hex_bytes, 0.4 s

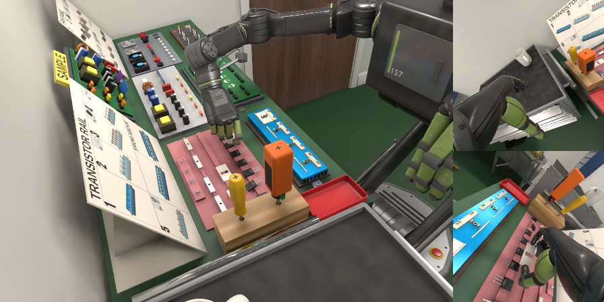R -48 570 672, -1 100 -1, 40 0 -92, 31, tips 16 15 108, 16 80 109, 6 44 65, -10 41 58, -21 40 53. L 244 307 294, 0 100 0, 87 0 49, 96, tips 15 12 123, 21 -106 124, 4 -106 125, -13 -107 122, -28 -104 102. Base. Camera 1431, -7 68 73, 100 10 0

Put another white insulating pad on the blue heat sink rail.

C428407C7800800800D518008008008008008008008008008008008008008008008058057FD800800800000800800800800800800800800800800800800800800800800800800
